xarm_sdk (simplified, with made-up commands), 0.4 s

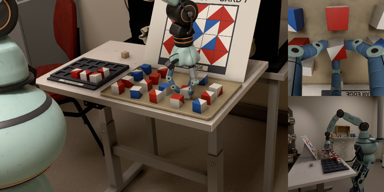R 446 -235 761, 0 0 -100, 52 86 0, 35, tips 0 -26 147, 22 13 146, -22 12 146. Base. Camera -538 -780 1312, 72 52 -45, 55 -83 -9
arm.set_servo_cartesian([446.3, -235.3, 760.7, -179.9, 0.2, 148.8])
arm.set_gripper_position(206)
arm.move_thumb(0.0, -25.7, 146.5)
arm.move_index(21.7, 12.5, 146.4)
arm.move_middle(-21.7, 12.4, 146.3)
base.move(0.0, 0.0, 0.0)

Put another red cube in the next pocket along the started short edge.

arm.set_servo_cartesian([447.5, -226.9, 798.0, -180.0, 0.3, 148.3])
arm.set_gripper_position(117)
arm.move_thumb(0.0, -20.7, 144.7)
arm.move_index(16.5, 9.3, 144.2)
arm.move_middle(-16.7, 10.5, 144.3)
base.move(-0.2, 0.1, 0.0)
